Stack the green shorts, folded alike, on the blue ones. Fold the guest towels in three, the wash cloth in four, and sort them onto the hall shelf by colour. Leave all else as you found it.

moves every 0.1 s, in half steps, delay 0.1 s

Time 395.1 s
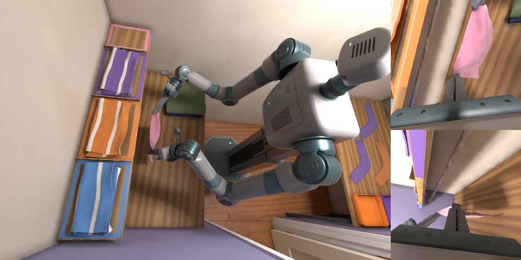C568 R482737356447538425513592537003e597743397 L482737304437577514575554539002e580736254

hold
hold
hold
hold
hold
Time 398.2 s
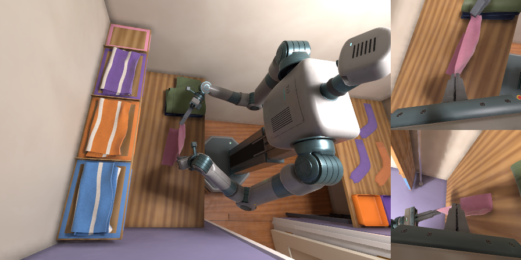C568 R523768354450539423514592537002e640747394 L521769302471592527591518538002e607744247

R530540500 L530542500502504488500
R522530499503500497500 L523532500501502490500
R513518500 L515518499
hold
hold
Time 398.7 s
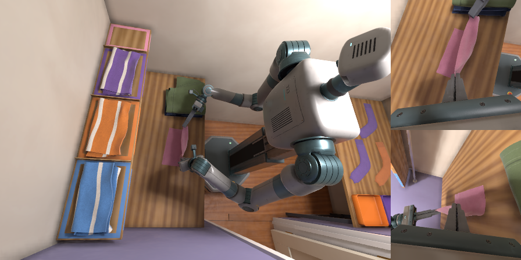C568 R528776354451542424516590540002e645747393 L526776302479593529593510536002e611744246

R502498501 L502498501
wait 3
R513504498502498501500 L503506499500504500500
R527510495504496499500 L503514497498506499500
R534514493507496498500 L503522497497510497500
R532516494508494496500 L503522497496514494500
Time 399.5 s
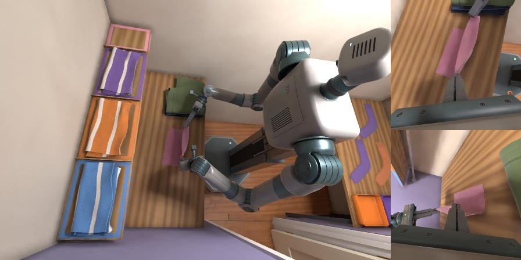C568 R529776354451543424516590541002e646747393 L527777302479593529593510535002e611744245

R510514497508496494500 L492520499494516494500
R484512498508496494500 L477514500492516493500
R460508501508498494500 L460510501489514494500e437490516
R448510503509500493500 L450508504489514494500
R447510505511502493500e441506494 L452510504490514492500
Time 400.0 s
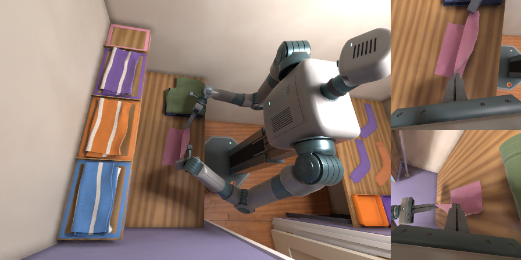C568 R531780353455549425517587547002e644747394 L524782302486595526597507524002e602742245

R452514504513502494500 L459514502490516492500
R459518502513502494500 L463520502489516494500
R461522501513502492500 L466524501491516495500
R463526502513502492500 L466526501491516495500
R465528503513502492500 L468528501492516493500
